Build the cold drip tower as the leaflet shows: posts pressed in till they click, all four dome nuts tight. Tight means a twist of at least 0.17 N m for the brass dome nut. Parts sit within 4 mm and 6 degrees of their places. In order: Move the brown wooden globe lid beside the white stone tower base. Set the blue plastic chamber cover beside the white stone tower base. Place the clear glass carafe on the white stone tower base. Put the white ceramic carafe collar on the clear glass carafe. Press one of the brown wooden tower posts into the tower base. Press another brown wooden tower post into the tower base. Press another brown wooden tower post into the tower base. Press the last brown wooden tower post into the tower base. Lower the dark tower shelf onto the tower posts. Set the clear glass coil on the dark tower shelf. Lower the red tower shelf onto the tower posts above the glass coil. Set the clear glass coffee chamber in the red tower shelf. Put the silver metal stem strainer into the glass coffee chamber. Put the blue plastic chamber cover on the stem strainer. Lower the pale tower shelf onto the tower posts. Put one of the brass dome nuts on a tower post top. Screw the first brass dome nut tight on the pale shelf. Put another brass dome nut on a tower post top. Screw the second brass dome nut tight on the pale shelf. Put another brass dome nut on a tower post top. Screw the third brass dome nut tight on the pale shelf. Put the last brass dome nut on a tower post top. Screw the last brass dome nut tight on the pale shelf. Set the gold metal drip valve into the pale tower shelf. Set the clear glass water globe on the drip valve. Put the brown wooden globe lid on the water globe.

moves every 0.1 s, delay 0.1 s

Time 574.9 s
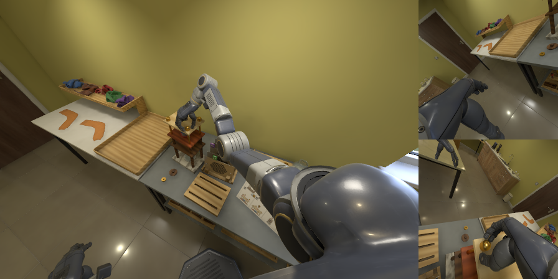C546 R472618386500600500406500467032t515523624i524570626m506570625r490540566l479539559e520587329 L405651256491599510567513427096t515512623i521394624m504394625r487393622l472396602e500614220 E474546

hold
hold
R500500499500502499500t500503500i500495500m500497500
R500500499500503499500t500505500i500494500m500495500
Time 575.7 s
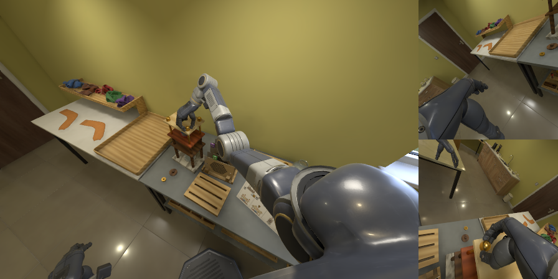C546 R472618386500600500401500484020t515528624i524563626m506563626r490540566l479539560e521593327 L405651256491599510567513427096t515512623i521394624m504394625r487393622l472396602e500614220 E474546

R501500499500544500500t500508498i499497499m500497498l500500499
R501499499500548500500t502518494i498491497m499492496r500500497l501500498
R500499498500549500500t503524491i498485495m499489495l501500497
R500499498500549499500r500500497
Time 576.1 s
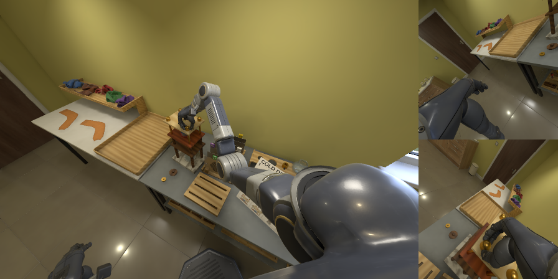C546 R472618386500600500415500552015t514532624i524563625m506561624r490540564l479539558e520609316 L405651256491599510567513427096t515512623i521394624m504394625r487393622l472396602e500614220 E474546

R499499498500549499500t504523492i498484495m500489496r500500497l501500497
R499499498501549500500t505522492r500500497
R500499498501549500500t505521492i497486495m500491496r500500497l501501498
R500499498500549499500t505519493i497488496m500492496r500500497l500500498
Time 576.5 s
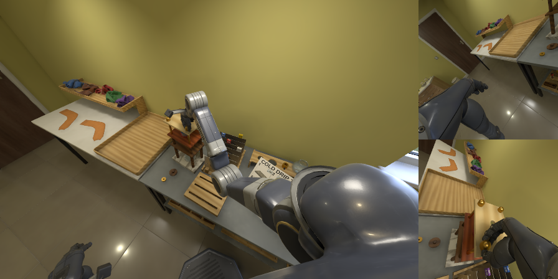C546 R472618386499600500474499596015t514532624i525562626m506561625r491540560l480539555e515613309 L405651257491599510567513427096t515512623i521394624m504394625r487393622l472396602e500614221 E474546

R499499499499549499500t504516494i497490496m500493497l500500498
R499499499499550499500t504515495i498490497m500495498r499501498l500501498
R500499498500550499500
R500499499500549499500t504518495i498489497m500494498r499501499l500501499
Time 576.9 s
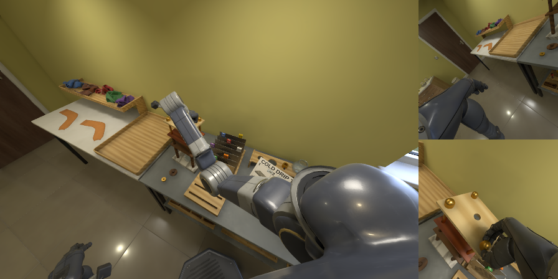C546 R472618386500600500547500588016t514531624i524562625m506560624r490541558l479540552e504605309 L405651257491599510567513427096t515512623i521394624m504394625r487393622l472396602e500614221 E474546

R500499499500545499500r500501499l500501499
R500499499500540500500
R500499499499535500500t505517495m499495498r500501499l500501499
R500499499499522500500t505515495i498490496m499496498r500501499
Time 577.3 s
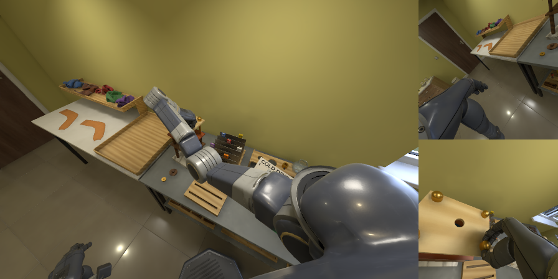C546 R472618386500600501590500544016t514531624i524562626m506560625r490542557l478541551e495588314 L405651257491599510567513427096t515512623i521394624m504394625r487393622l472396602e500614221 E474546

Rt505514496i498491497
Rm500497499r500501499
Rt505516495m500496498
Rt504513496i499491497
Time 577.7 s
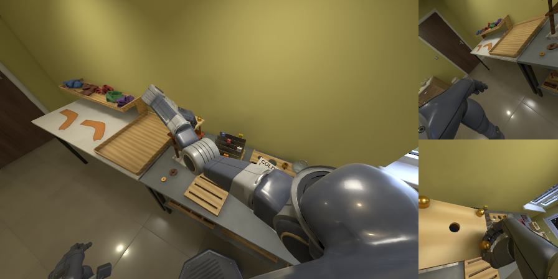C546 R472618386500600501593500538016t514531624i523562626m505560625r490543556l478542551e494585315 L405651257491599510567513427096t515512623i521394624m504394625r487393622l472396602e500614221 E474546

R501499499499498500500t501505499i500497499m500498499
R501499499499495500500t500499500i500501500m500501500
R501499499500482500500t500498500i500502500m500502500
R501499499500468500500t500497500i499503500m500503500
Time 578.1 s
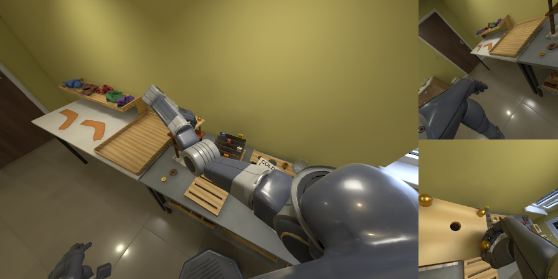C546 R472618386500600500587500550020t514528624i524564626m505562625r490543556l478542551e496590313 L405651257491599510567513427096t515512623i521394624m504394625r487393622l472396602e501614221 E474546

R501499499500460500500t500496500i500504500m500504500
R501499499500455500500t500495500i500505500m500507500r500498504l500499501
R501500499500451500500t501497500r500499504l501498505
R501500499500450500500m501504501r500498507l500499504
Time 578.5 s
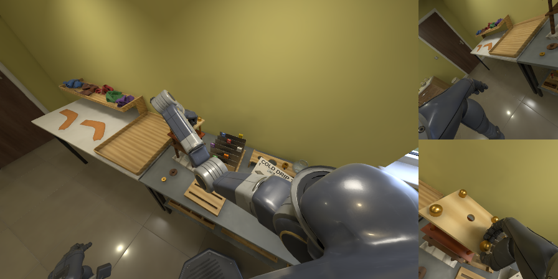C546 R472618386500600500536500593030t514524624i524569626m505569625r490541559l478540553e505607309 L405651257492599510567513427096t515512623i521394624m504394625r487393622l472396602e500614221 E474546

R501499500500450500500l500499503
R501499500500450500500r500500504l500500502
R501499500500450500500r500500502
R500500499500450500500r500500502l500500502
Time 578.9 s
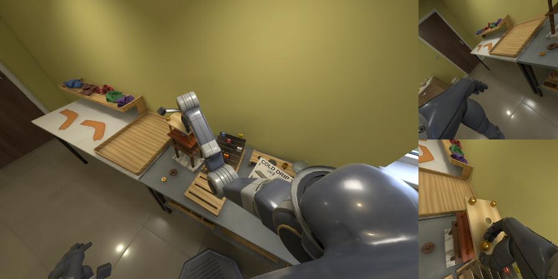C546 R472618386501600500461500592032t515524624i524570626m506570626r490540564l478540556e515613309 L405651257491599510567513427096t515512623i521394624m504394625r487393622l472396602e500614221 E474546

R500499499499450501500r500500502
R500499499499450501500l500500502
R500499500499450501500
R501499499499450500500
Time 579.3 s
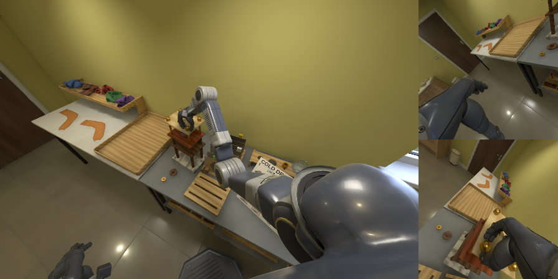C546 R472618386501600500408500540032t515524624i524570626m506570626r490540566l478540558e520606318 L405651257491599510567513427096t515512623i521394624m504394625r487393622l472396602e500614221 E474546

R501499499500452500500
R500499499500457501500l501499501
R500498498499462501500
R500498497499475500500
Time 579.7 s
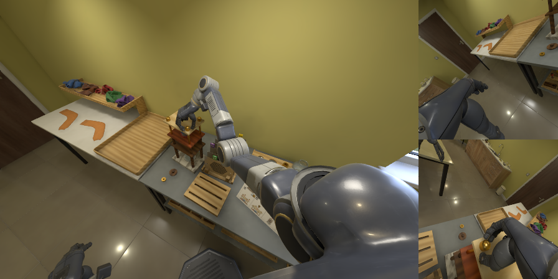C546 R472618386500600500403500474032t515524624i524570626m506570626r490540566l479539560e520589329 L405651256491599510567513427096t515512623i521394624m504394625r487393622l472396602e500614220 E474546

R500498497500490500500
hold
hold
hold
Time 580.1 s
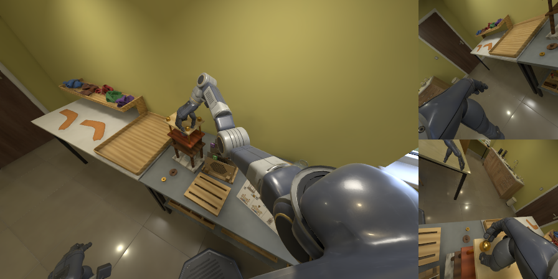C546 R472618386500600500406500466032t515524624i524570626m506570626r490540566l479539560e520586330 L405651256491599510567513427096t515512623i521394624m504394625r487393622l472396602e500614220 E474546

R500500499
Rt500505500i500494500m500494500
R500500499500502500500
R500499498500503500500i500493500m500494500
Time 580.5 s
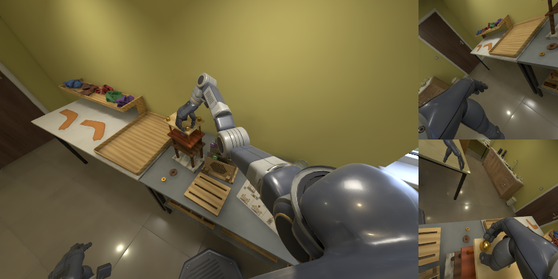C546 R472618386500600500406500467024t515527624i524566626m506566626r490540566l479539560e520586330 L405651256491599510567513427096t515512623i521394624m504394625r487393622l472396602e500614220 E474546

R501499498500505500500t500504500i500495499m500495499
R501499498501512500500t500504500i500498499
R500500499501526500500t500502499i500497499m500498499
R500500499500538500500t502513496i499491498m499493497r500500498l500501498
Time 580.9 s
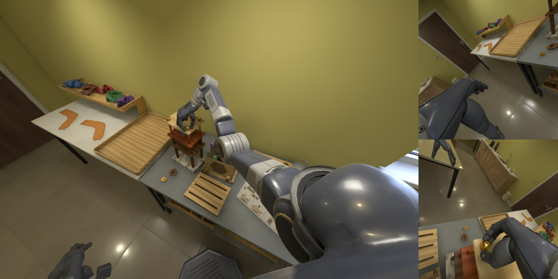C546 R472618386500600501401500488019t514529625i524563625m506563625r490540566l479539560e521595326 L405651256491599510567513427096t515512623i521394624m504394625r487393622l472396602e500614220 E474546

R501499498500545500500t504524491i498486496m499489495r500500497l500500497
R501499498500548500500t505528489i497485494m499488494l501500497
R500499498500549500500i497484494m500489495r500500497l501500497e490526474
R499499498500549500500t505525491m500490496r500500497
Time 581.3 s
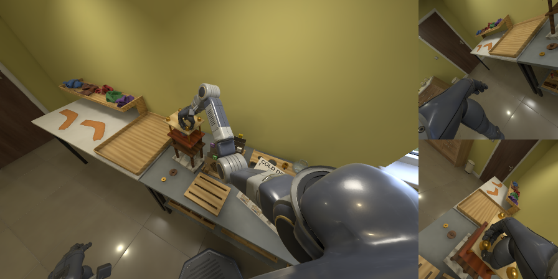C546 R472618386500600500418500557015t514532623i525562625m505559624r490540563l479539556e519609315 L405651256491599510567513427096t515512623i521394624m504394625r487393622l472396602e500614220 E474546

R499499498500549500500t505523492m500491497l500500498
R498499498500549499500t506522492i496485495m500492497r500500497l500500498
R498499498500549499500t506519494i496487496m500495498l500500498
R498499498500550499500t506517495i497488497m500496499r500501497l500501498
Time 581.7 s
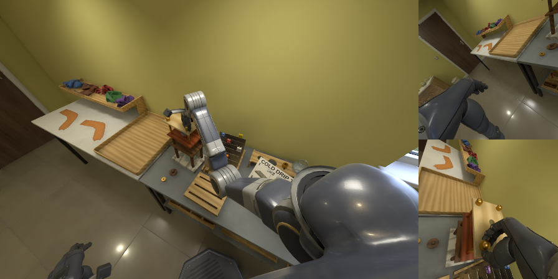C546 R473618386500600500479500598014t514531624i525562626m506558624r491540559l479539553e513613308 L405651257491599510567513427096t515512623i521394624m504394625r487393622l472396602e500614221 E474546

R498499499500550499500t505515496i497489497m500498499
R498500499500549499500t504513496m501499499r499501498l500501499
R498500499500549500500t504511497i498491497m501500500l500501499
R498500500500548500500t504510497i499492497m501501500r499501499
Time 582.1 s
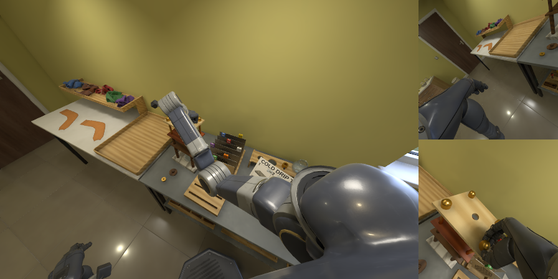C546 R473618386499600500552500585015t514530624i524562626m506559624r490541557l479541552e502605309 L405651257491599510567513427096t515512623i521394624m504394625r487393622l472396602e500614221 E474546

R498499500499543499500t505511497l500501499
R498499500499538499500t506513497i498491498m500499500r500502499
R499499500500532500500t506517495i497489496m500496498
R500499500500518500500t507518494i497488496m500495498
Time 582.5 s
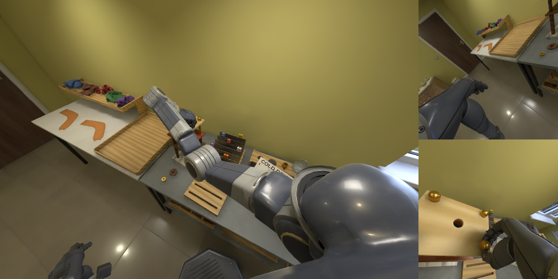C546 R472618386500600501591500542016t513530624i524562626m506560625r490543556l478542551e494587315 L405651257491599510567513427096t515512623i521394624m504394625r487393622l472396602e500614221 E474546

Rt507517495
R500499501
hold
hold
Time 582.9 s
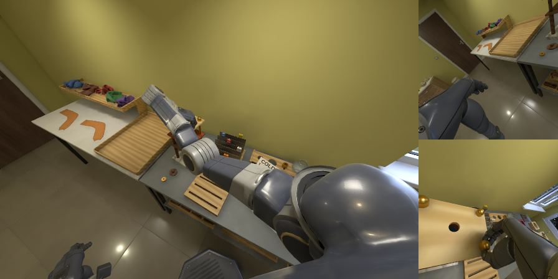C546 R472618386500600500593500538015t513531624i524562626m506560624r490543556l478542551e494585315 L405651257491599510567513427096t515512623i521394624m504394625r487393622l472396602e500614221 E474546

R500500500500500500500
hold
hold
hold
R500499501499498500500t505512496i499491497m500497499
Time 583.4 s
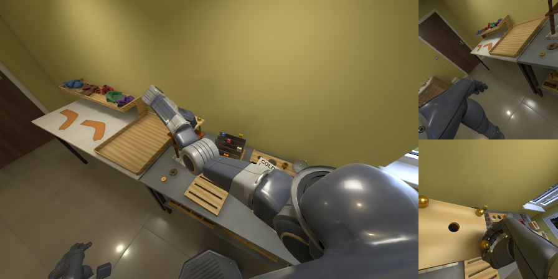C546 R472618386500600501593499537015t514531624i524562626m506559624r490543556l478542551e494585315 L405651257491599510567513427096t515512623i521394624m504394625r487393622l472396602e500614221 E474546

R500499501499493500500t502504499i499497499m500499500
R500499501500480500500t500499500i500501500m500501500
R500499501500468500500t500498500i500502500m500503500
R500500501499460500500t500497500i500503500m500504500
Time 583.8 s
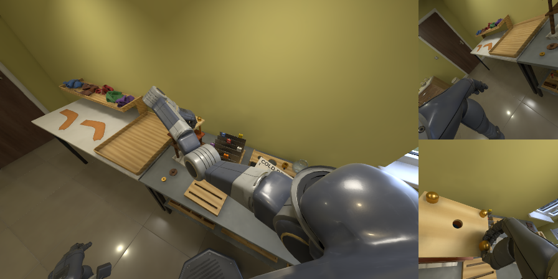C546 R472618386500600501579499561020t513528624i524564626m506562625r490543556l478542551e497595312 L405651257492599510567513427096t515512623i521394624m504394625r487393622l472396602e500614221 E474546

R501500500499454500500t500496500i500504500m500504500
R501499498500451500500t501495500i500506500m500507500r500498503l500498504
R501498498500450500500t501497500l500499503
R502498499500450500500t501499500m501504500r500498507l501498506
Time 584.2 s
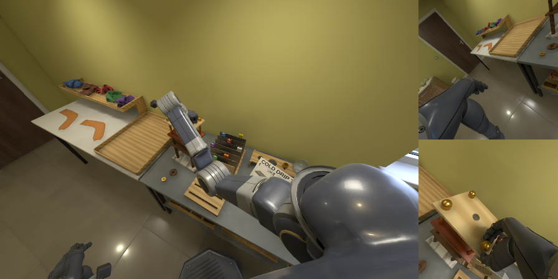C546 R472618386500600500518500598031t514524624i524570626m506569625r490541558l478540553e507609308 L405651257491599510567513427096t515512623i521394624m504394625r487393622l472396602e500614221 E474546

R501499499500450500500r500500504l501499504
R500500499500450501500r500500503l500500503
R501500500500450501500r500500502l500500502
R501499500500450500500r500500502
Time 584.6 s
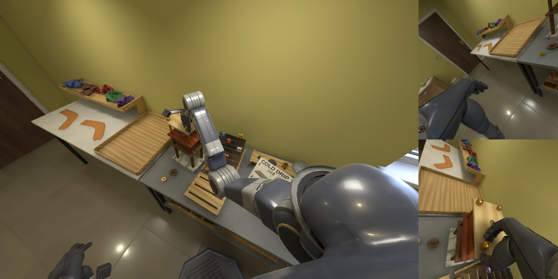C546 R472618386501600500445500583032t514524624i524570626m507570625r490541563l478540558e516613310 L405651257491599510567513427096t515512623i521394624m504394625r487393622l472396602e500614221 E474546

R500499499499450500500r500500502
R500499499499450501500r500500502l501500501
R500499499499450501500
R500499499499452500500r500499501
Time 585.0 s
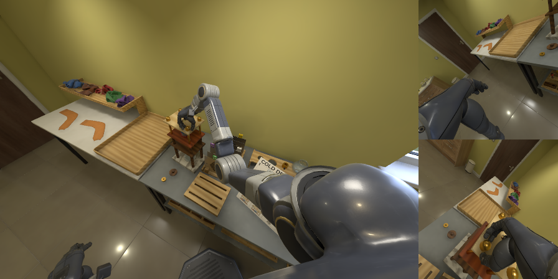C546 R472618386501600500402500522032t514524624i524570626m507570625r490541566l479539559e520603320 L405651257491599510567513427096t515512623i521394624m504394625r487393622l472396602e500614221 E474546

R500498499500456500500
R500498498500461501500
R501498497500475501500
R501498498500491500500
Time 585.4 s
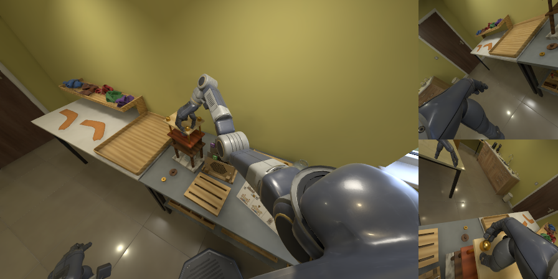C546 R472618386500600500406500467032t514524624i524570626m507570625r490540566l479539559e520587329 L405651256491599510567513427096t515512623i521394624m504394625r487393622l472396602e500614220 E474546

hold
hold
R500500498
hold
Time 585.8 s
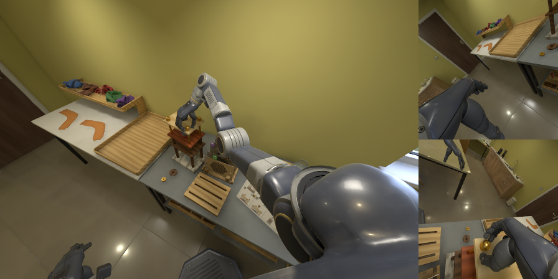C546 R472618386500600500406500466032t514524624i524570626m507570625r490540566l479539559e520586330 L405651256491599510567513427096t515512623i521394624m504394625r487393622l472396602e500614221 E474546

Rt501506501i500493500m500493501
R500499498500501500500t501509501m500491501
R500499498500503500500t501504500i500493499m500495500
R500500498500505500500t500503499i500497499
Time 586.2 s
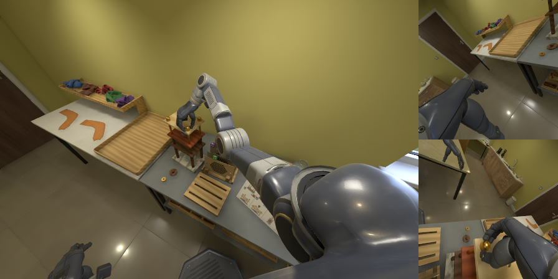C546 R472618386500600500405500468020t515529625i524564626m507564626r490540566l479539559e520587329 L405651256491599510567513427096t515512623i521394624m504394625r487393622l472396602e500614220 E474546

R500500499500513500500t501508498i499495499m499495498r500500499
R501499499500528500500t501516495i499493498m499492497r500500497l500500497
R501499499500540500500t502514496
R500499499500546500500t502514495i498492497r500500497
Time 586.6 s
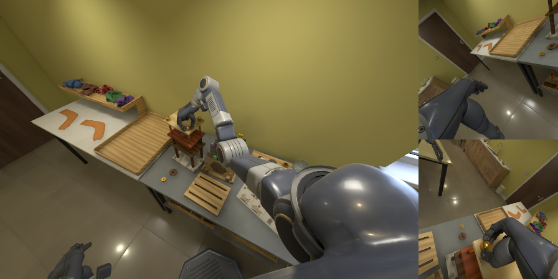C546 R472618386500600500400500506016t515532624i524563625m506562625r490540564l479539557e520600323 L405651256491599510567513427096t515512623i521394624m504394625r487393622l472396602e500614220 E474546

R500499498500548500500t502516495i498491497m500493497r500500497l501501498
R500499498500549500500t502518494i498490497m500493497l501501498
R500499499500549499500t502520493i498488496m500491496r500500497l501501498
R500499499500549499500t503523492i497487496m500490496r500500497l500500498e485511481
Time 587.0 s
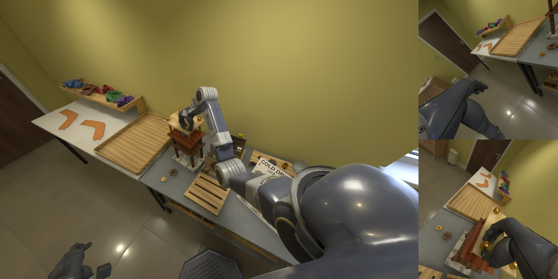C546 R472618386500600499431500572016t515532624i524563625m506562625r490540561l479540555e518611313 L405651257491599510567513427096t515512623i521394624m504394625r487393622l472396602e500614221 E474546

R500499499500549500500t503523491l500500498
R500499499500550500500r500501497l500500498
R500499499500550499500t503522492i498488496m500491496
R500499499500549499500t503520493m500492497l500501499
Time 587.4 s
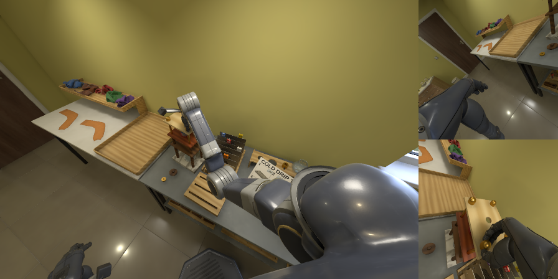C546 R472618386499600500500500600015t515532624i524563625m506561625r490541557l479540552e510612308 L405651257491599510567513427096t515512623i521394624m504394625r487393622l472396602e500614221 E474546

R500499499500549499500t503519493i498489496r499501499l500501499
R501499500500550499500t503518494i498490497m500493497
R501499500499549500500t503517494i498491497m500494497r500502499l500501499
R501499499499543500500
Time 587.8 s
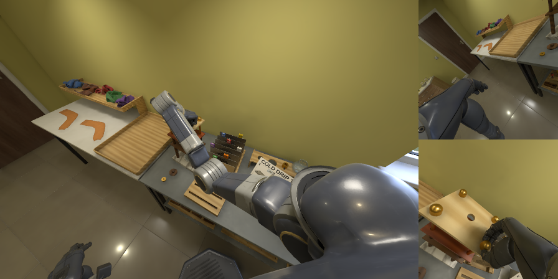C546 R472618386500600500568500573016t514531624i524562625m506561625r490542556l478542551e499600310 L405651257491599510567513427096t515512623i521394624m504394625r487393622l472396602e501614221 E474546

R501499499500538500500t503516495m500495498
R501499499500530500500t503518494m500494497
R501499499499516500500
R502499499
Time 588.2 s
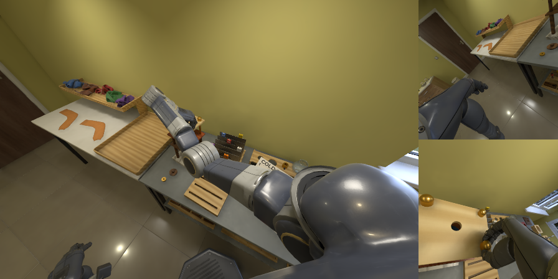C546 R472618386500600501592499539016t513532624i524562625m506562625r490543556l478542551e494586314 L405651257491599510567513427096t515512623i521394624m504394625r487393622l472396602e501614221 E474546

Rt505519493i498490496m500492497
Rt505520493
Rt503512496i498494498m500495498
R502499499500498500500t500502500i500499500m500499500
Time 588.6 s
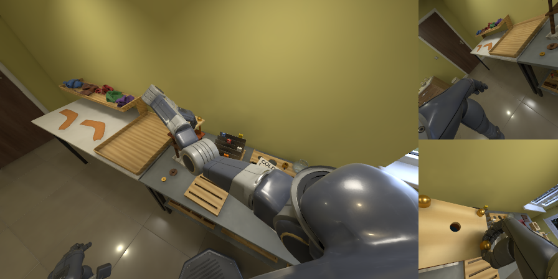C546 R472618386500600500592500538016t514531624i524562625m506561624r490543556l478542551e494585315 L406651257491599510567513427096t515512623i521394624m504394625r487393622l472396602e501614221 E474546

R502499499500491500500t499499500i500501500m500502500
R501499499500476500500t499498500i500503500m500503500
R501500499499464500500t499498500i500504500m500504500
R501500499499457500500t500496500i500506500m500505500r500499502l500499501
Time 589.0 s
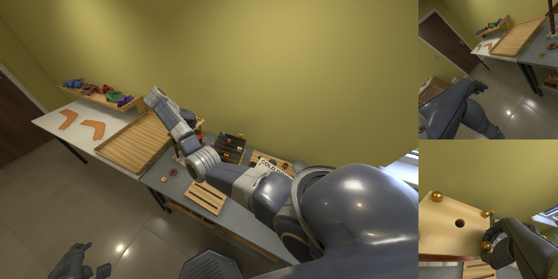C546 R472618386500600500575500566022t513528624i524565625m506565625r490543556l478542551e498597311 L406651256492599510567513427096t515512623i521394624m504394625r487393622l472396602e501614221 E474546

R501500499500453500500t501495500m500505500r500497503
R501499499500451500500t501497500i499503500r500498506l501498505
R501499499500450500500t501499500r500499504l500499503
R501499500500450500500t501500500r500500503l501499506
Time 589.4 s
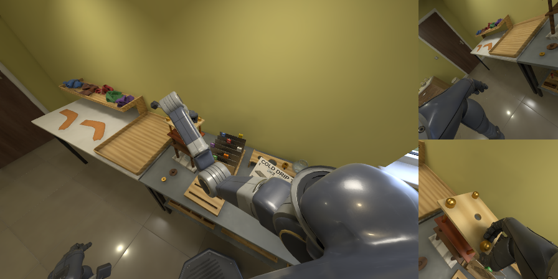C546 R472618386500600500510500599031t514524624i524570625m506569625r490540561l478540555e508610307 L405651257491599510567513427096t515512623i521394624m504394625r487393622l472396602e500614221 E474546

R501499500500450500500r500500502
R500499499500450501500r500500502l501499504
R500500499500450501500r500500502l500500502
R501500500500450501500r500500502l500500501
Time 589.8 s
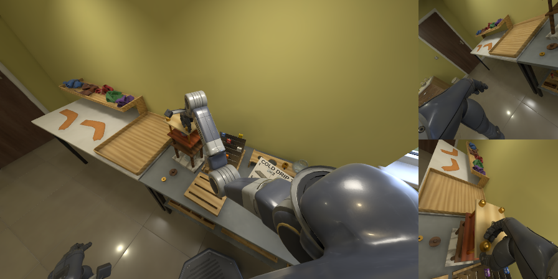C546 R472618386501600500438500579031t515524624i524570625m506570625r490540564l479539559e516612311 L405651257491599510567513427096t515512623i521394624m504394625r487393622l472396602e500614221 E474546

R501499499499450500500r500500502
R500499499499450500500
R499499499499450501500
R500499499499454501500
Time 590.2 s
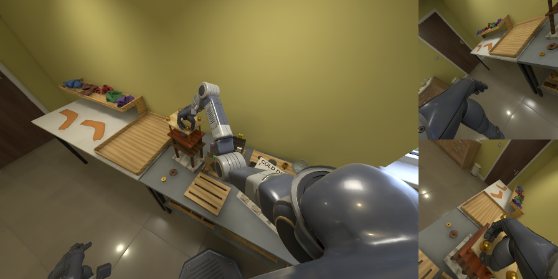C546 R472618386501600500401501514031t515524624i524570625m506570625r490540566l479539559e519601322 L405651257491599510567513427096t515512623i521394624m504394625r487393622l472396602e500614221 E474546

R500498498500459500500
R500498497500466500500
R501498498500481501500
R501499498
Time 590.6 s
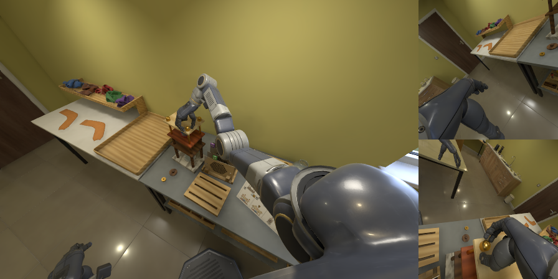C546 R472618386500600500406500466031t515524624i524570625m506570625r490540566l479539559e520586330 L405651256491599510567513427096t515512623i521394624m504394625r487393622l472396602e500614220 E474546

hold
hold
hold
R500499499500501499500t500501500
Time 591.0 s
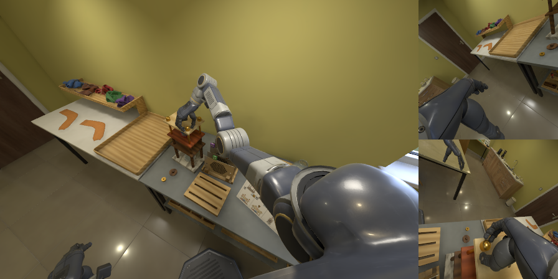C546 R472618386500600500406500466031t515524624i524570625m506570625r490540566l479539559e520586330 L405651256491599510567513427096t515512623i521394624m504394625r487393622l472396602e500614220 E474546

R500499499500502499500t500505500i500491500m500491500
R500499498500504500500
R500499498500508500500t500504500i500496500m500496500
R500499499500521500500t500504500i500501500m500498500
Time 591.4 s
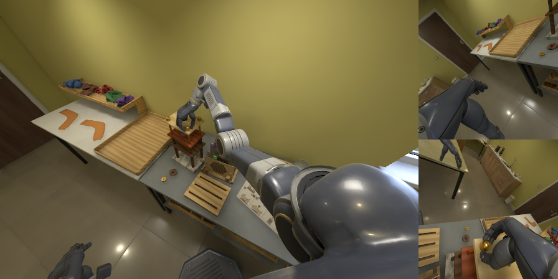C546 R472618386500600500404500473020t515528624i524564625m506562625r490540566l479539559e520589329 L405651256491599510567513427096t515512623i521394624m504394625r487393622l472396602e500614220 E474546

R501500499500534500500t500504499i500497499
R501500498500542500500t502515496i499491498m500493498r500500498l500500498
R500499498500547500500t503525491i498486496m500488495r500500497
R500499498500549500500t505528489i497485495m500486493l501500497
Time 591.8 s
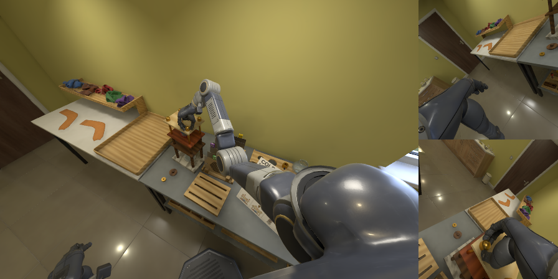C546 R472618386500600500406500533016t514531624i524562625m506560625r491540564l479539558e520605319 L405651256491599510567513427096t515512623i521394624m504394625r487393622l472396602e500614220 E474546

R500499497501549499500i497484495r500500497
R499499497500549499500t505525490i497485495m499488494r500500497l501501498
R499499498500549500500t505523492i498486496m499488495l500500498
R498499498500549499500t505520493i498488496m499490496r500500497l500500498
